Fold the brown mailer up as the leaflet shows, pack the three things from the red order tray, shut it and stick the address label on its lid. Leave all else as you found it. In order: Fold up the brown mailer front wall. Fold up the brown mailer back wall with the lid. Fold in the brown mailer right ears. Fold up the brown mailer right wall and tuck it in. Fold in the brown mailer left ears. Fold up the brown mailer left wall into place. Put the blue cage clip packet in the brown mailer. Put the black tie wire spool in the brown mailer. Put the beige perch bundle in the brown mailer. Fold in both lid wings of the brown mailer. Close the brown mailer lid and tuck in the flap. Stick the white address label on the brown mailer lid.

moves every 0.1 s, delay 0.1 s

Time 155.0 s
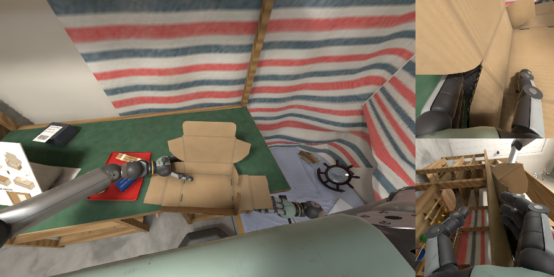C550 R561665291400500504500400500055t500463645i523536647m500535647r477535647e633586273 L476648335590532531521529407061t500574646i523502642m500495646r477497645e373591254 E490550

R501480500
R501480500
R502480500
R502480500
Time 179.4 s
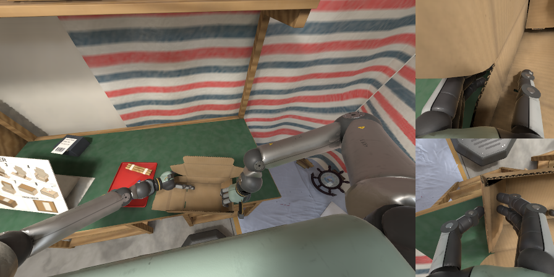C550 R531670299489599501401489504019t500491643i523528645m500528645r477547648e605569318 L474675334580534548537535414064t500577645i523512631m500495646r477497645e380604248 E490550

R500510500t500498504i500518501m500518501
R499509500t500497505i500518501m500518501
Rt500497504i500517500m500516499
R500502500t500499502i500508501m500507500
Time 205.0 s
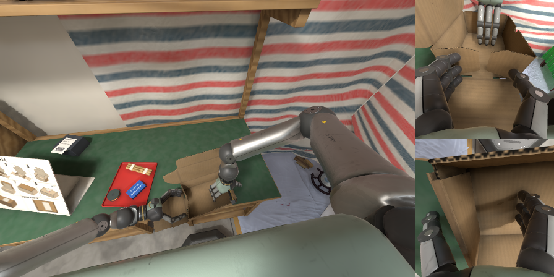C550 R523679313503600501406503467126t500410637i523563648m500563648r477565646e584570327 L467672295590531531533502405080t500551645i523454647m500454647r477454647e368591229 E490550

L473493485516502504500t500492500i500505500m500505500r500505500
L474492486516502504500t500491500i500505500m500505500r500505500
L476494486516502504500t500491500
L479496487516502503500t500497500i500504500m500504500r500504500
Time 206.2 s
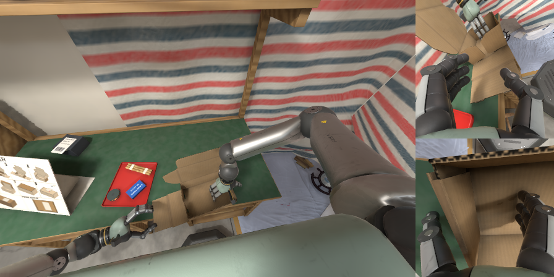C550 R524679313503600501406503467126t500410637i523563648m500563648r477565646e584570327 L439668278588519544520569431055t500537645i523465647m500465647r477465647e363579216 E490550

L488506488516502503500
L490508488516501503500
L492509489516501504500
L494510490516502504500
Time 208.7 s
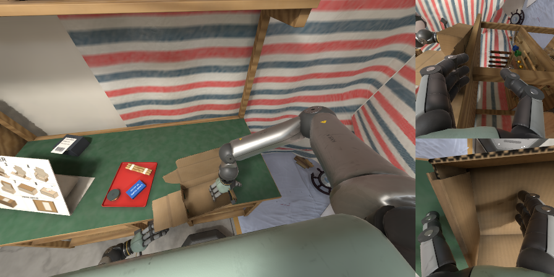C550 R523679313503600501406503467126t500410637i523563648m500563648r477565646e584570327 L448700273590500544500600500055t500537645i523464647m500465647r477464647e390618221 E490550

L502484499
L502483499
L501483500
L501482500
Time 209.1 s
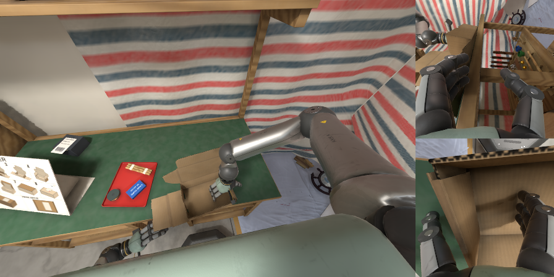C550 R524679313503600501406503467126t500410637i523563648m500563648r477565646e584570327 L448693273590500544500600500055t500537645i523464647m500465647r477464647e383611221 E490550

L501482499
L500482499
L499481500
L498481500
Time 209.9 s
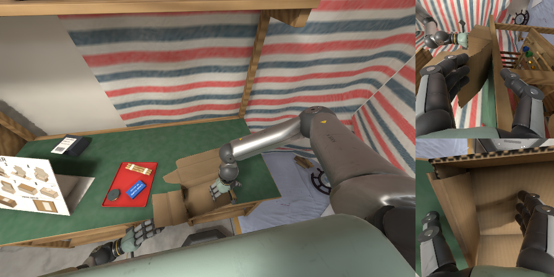C550 R524679313503600501406503467126t500410637i523563648m500563648r477565646e584570327 L448677273590500544500600500054t500537645i523464647m500465647r477464647e371597222 E490550

L508482504500502500500
L510482505m500497500
L511483507500502500500
L512485507500503500500
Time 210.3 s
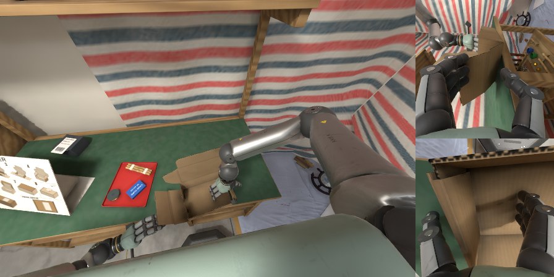C550 R524679313503600501406503467126t500410637i523563648m500563648r477565646e584570327 L452670275591500542500600500054t500537645i523464647m500465646r477464647e368592223 E490550

L512486509m500497500
L513487510501502500500
L514488510500503500500
L514489511500503500500e499497512
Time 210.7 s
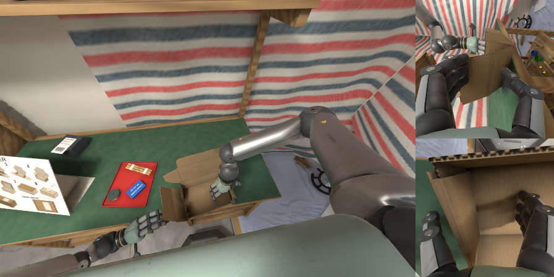C550 R524679314503600501405503467126t500410637i523563648m500563648r477565646e584570327 L457664279592500538500600500055t500537645i523465647m500465646r477464647e367589226 E490550

L514491512500502500500
L515491512500502500500
L515491512500502500500
L515492513500502500500
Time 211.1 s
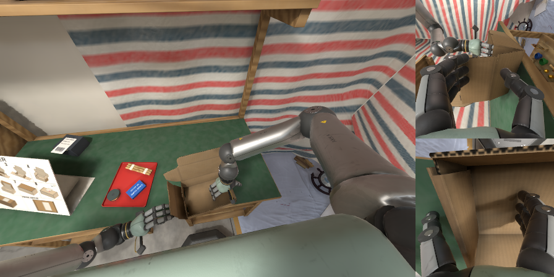C550 R523679314503600501405503468126t500410637i523563648m500562648r477565646e584570327 L463661283594500535500600500055t500537645i523465647m500464646r477464647e367589230 E490550

L515493514500502500500
L516494513i500498500
L516496510500501500500
L516498508499500501500i500497500m500500501
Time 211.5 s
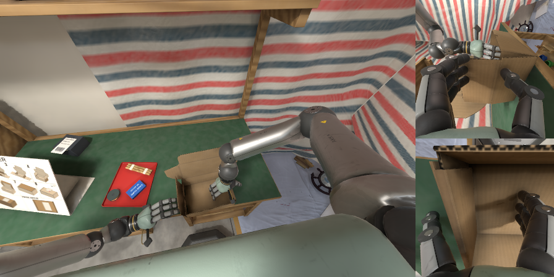C550 R523679314503600501405503468126t500410637i523563648m500562648r477565646e584570327 L469659288595500532500600501057t500537645i523466646m500463646r477464647e368591234 E490550

L512497506497500508500i500497500
L509496505495500514500i500497500m500502500
L508497504494499517500m500502500
L508498504493499518500m500502500
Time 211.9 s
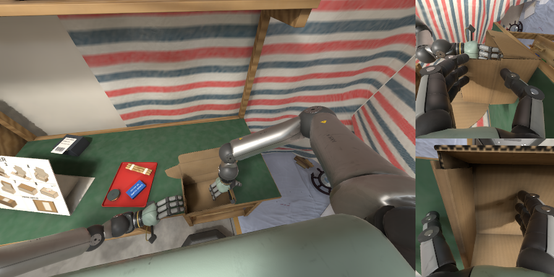C550 R524679314503600501405503468126t500410637i523562648m500562648r477565646e584570327 L473658289593517532483598495056t500537645i523465646m500463647r477464647e365585235 E490550

L508498504493499518500t500501500m500502500
L507499505494500518500e496486509
L507500505494500518500m500502500
L506501505493499518500
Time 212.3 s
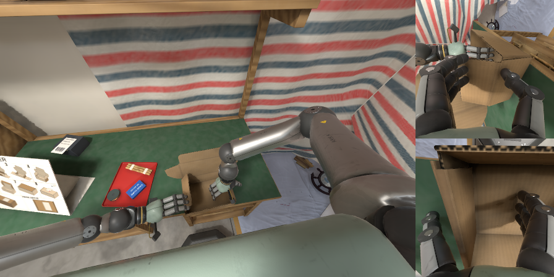C550 R523679314503600502405503468126t500410637i523562648m500562648r477565646e584570327 L476658290585544529458590487057t500537645i523464646m500463647r477464647e363579238 E490550

L506502505493499518500m500503500
L506503505494499519500
L506504506494499519500m500504500
L506504506494498518500
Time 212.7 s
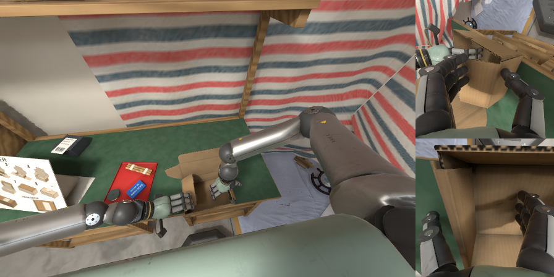C550 R523679314503600502405503468126t500410637i523562648m500562648r477565646e584570327 L478660290573564524439577480057t500538645i523463646m500463647r477464647e364578243 E490550

L503503505496498511500
Lm500505499
Lt500499500
L499501504500498501500
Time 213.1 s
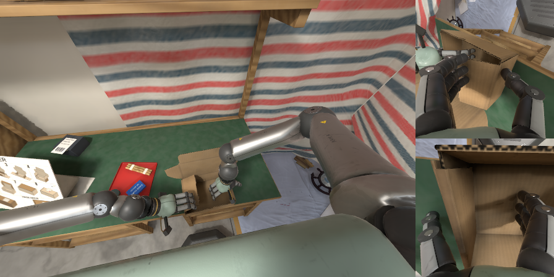C550 R523679314503600502405503468126t500410637i523562648m500562648r477565646e583570327 L479660290564574521430568477056t500538645i523463646m500464646r477464647e366579250 E490550

Li500500501m500504500
Lm500504500
L499501504500499500500
L497501502500504499500i500501500
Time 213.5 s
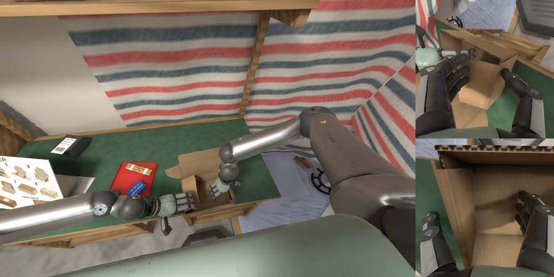C550 R523679314503600502405503468126t500410637i523562648m500562648r477565646e583570327 L479660290564574521430567477054t500538645i523463647m500466646r477464647e366579250 E490550

L495500501501509497500
L496500505500507498500m500501500
L498500510
L499501515500500502500m500500501e504498514
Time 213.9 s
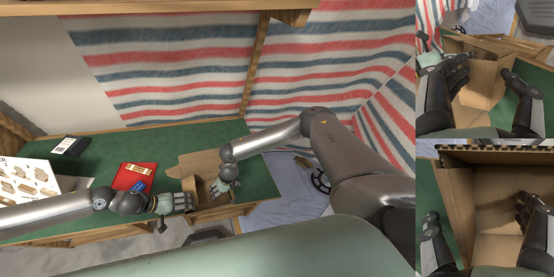C550 R523679314503600502405503468126t500410637i523562648m500562648r477565646e584570327 L477660291568572514430570485053t500537645i523464647m500467646r477465646e366578251 E490550

L500502517499499505500
L502503515498498511500m500499501
L505504511497498516500i500500499m500498500
L507506504496499518500m500498500
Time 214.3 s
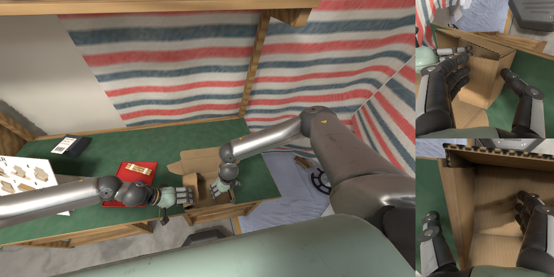C550 R524679314503600501405503468126t500410637i523562648m500561648r477565646e584570327 L478661296557581513421559483053t500537645i523465647m500466647r477464646e370577261 E490550

L506507501496499518500m500498500
Ri500503498m500505498 L504504500498499512500i500499500
Ri500505496m500508496
Ri500506496m500509496 Lm500498501
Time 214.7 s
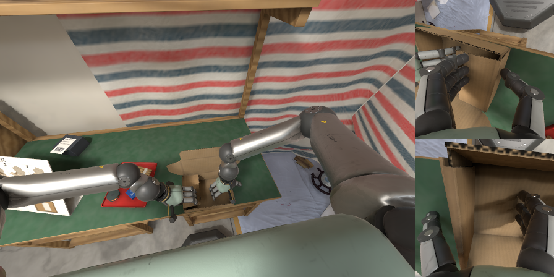C550 R524679314503600501405503468126t500410637i523565646m500564646r477565646e583570326 L478663296543590510413545481055t500537645i523465646m500465646r477464646e377577272 E490550

Ri500503497m500507496
Ri500500501m500501500r500498502 L501501500499501501500
Ri500497502m500496502 L501502502499504504500
Rm500495503r500497503 L501503504499507508500
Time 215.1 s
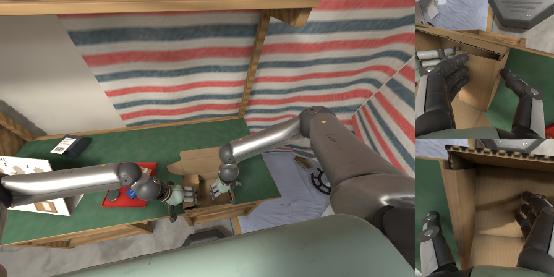C550 R524679314503600503405504468126t500410637i523567645m500569644r477564646e583570327 L478663297541591508411542482056t500537645i523464646m500463647r477464646e379577275 E490550

Ri500497502m500495502 L502505505498505511500m500501499
L502506506498502512500
L502506506498500512500e529495529
Rr500497501 L501505505499500511500m500501500
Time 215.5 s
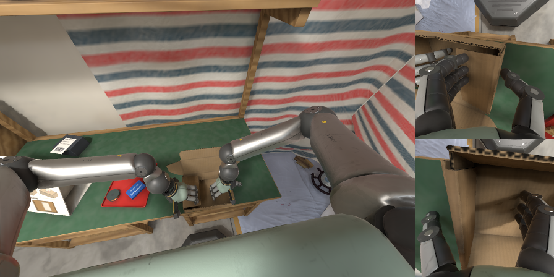C550 R524679314503600503405504468126t500410637i523565647m500564646r477564648e583570326 L478666299527596504405527486056t500537645i523464646m500464646r477464646e389575287 E490550

Ri500498501r500497500 L501503503499500507500r500501500
Ri500497500r500497499
Ri500496501r500498499
Ri500495501r500498499 Lm500501500
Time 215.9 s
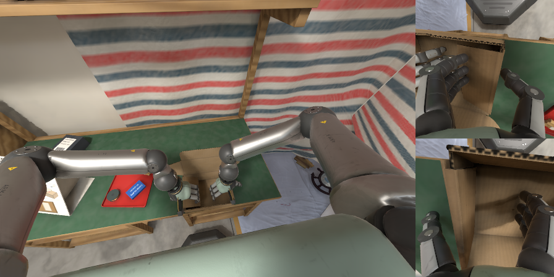C550 R523679313503600502405504468126t500410637i523565646m500564646r477564646e583570326 L479667300521598503403521486056t500537645i523464646m500464647r477464646e394575290 E490550

Rm500500501 Lt500498500i500501500m500502500r500502500
L497502499t500495500i500505500m500505500r500505500
Ri500499501r500502501 L495504500t500492500i500508500m500509500r500509500
L494505500t500490500i500511500m500512500r500512500
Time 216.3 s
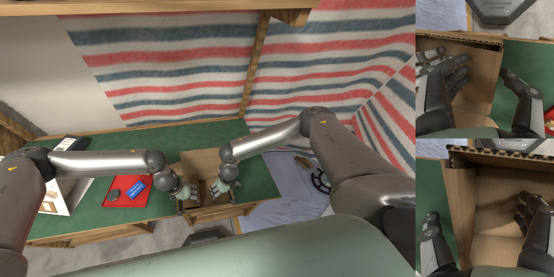C550 R523679314503600502405504468126t500410637i523565646m500565646r477563646e583570326 L478668300521598503403521486050t500534645i523467646m500466647r477466647e393575290 E490550

Ri500498502 L495506500t500496499i500501500m500501500r500501500
Ri500497502m500498501 L495506500
Ri500495502m500497501 L496506501t500494499i500503500m500503499r500503499
Ri500494501m500496501 L498506502
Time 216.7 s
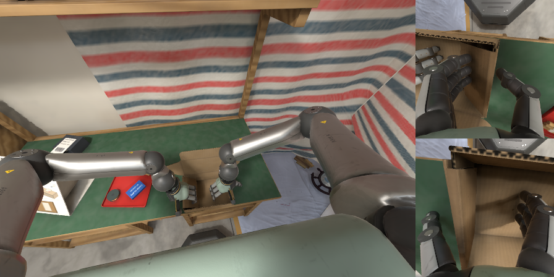C550 R524679314503600501405504468126t500410637i523565647m500565647r477564647e583570326 L476670301521598503403521486042t500528644i523469646m500469647r477469647e392576289 E490550

L499506502
L499505501m500504500r500504500
Ri500499500m500500499 L500505501t500497500i500503500m500504500r500504500
Rr500502499 Li500503500
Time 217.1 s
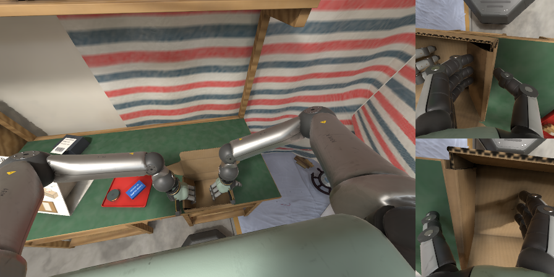C550 R523679314503600502405503468126t500410637i523564647m500564647r477563647e583570326 L476672301521598503403521486033t500524644i523473646m500473646r477473646e392577288 E490550

Li500503500m500503500r500503500
Ri500498500m500499500r500502499 Lt500496499i500504499m500503500r500503500
Ri500497501 Lt500495499m500504500r500504500
Ri500495501m500498501r500501500 Lt500494498i500504499
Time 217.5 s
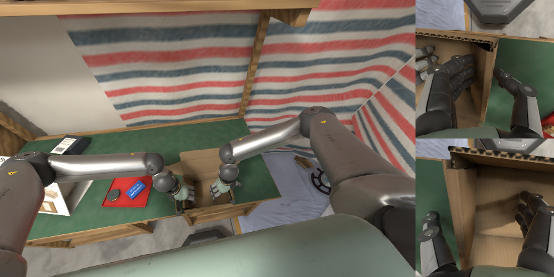C550 R524679313503600502405504468126t500410637i523565646m500565646r477564646e583570326 L475672301521598503403521486030t500522644i523475646m500475646r477475646e392577288 E490550

L501500500t500493498i500504499m500504499r500504499
Ri500498501m500499501r500499501 Lm500504499r500504499
Ri500498502m500499502 Lt500496499i500502500m500503499r500503499
Ri500497502r500499502 Lt500498500m500501500r500501500
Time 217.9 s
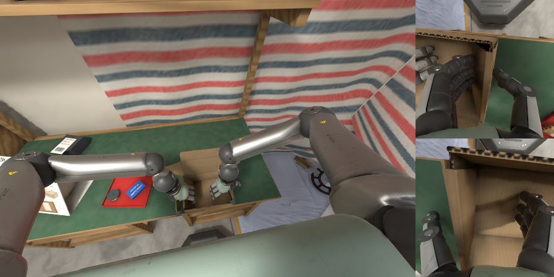C550 R524679313503600502405504468126t500410637i523565646m500564646r477564646e583570326 L476673301521598503403521486027t500522644i523477646m500477646r477477646e392577288 E490550

Ri500497503m500499502 Li500501500
Ri500496502r500499501 L501500500t500492498i500504499m500504499r500504499
Rr500499500 L499501500500500501500t500487496i500506499m500506499r500506499
L498502501500500502500t500486495m500507498r500507498
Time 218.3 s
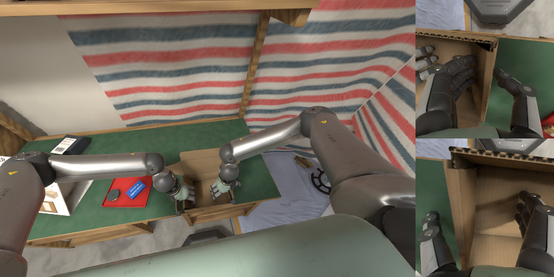C550 R524679314503600501405503468126t500410637i523564648m500564648r477564648e584570326 L475673301520598503403520486026t500521644i523478646m500478646r477478646e392577288 E490550

Ri500500499m500500499r500500499 L498502502500500503500t500487495i500507498m500507498r500507498
Ri500502497m500502497 L498502502500500503500t500487495i500507498m500507498r500507498
Ri500504496m500504496 L498501503t500488496i500507498m500507498r500507498
Ri500502497m500503497r500501499 L497501503500500502500i500506499
